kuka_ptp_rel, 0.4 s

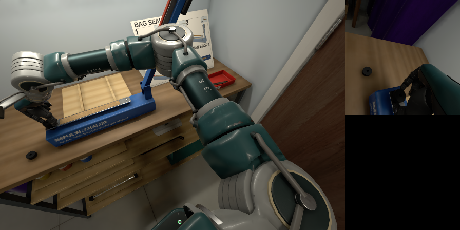R joints 100 20 -97 89 -102 54 -143, 598 104 96, 1 1 -100, 78 63 1, 18, tips 14 24 124, 15 70 125, 6 43 74, -10 40 66, -22 39 60. Torso joints 515. Base. Camera 115 -49 472, 51 -40 -77, -62 -79 0

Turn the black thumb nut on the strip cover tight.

GRIP(10.5)
SET_thumb({thumb_x 0.2, thumb_y 4.8, thumb_z 0.0})
SET_index({index_x 0.1, index_y -5.6, index_z 0.1})
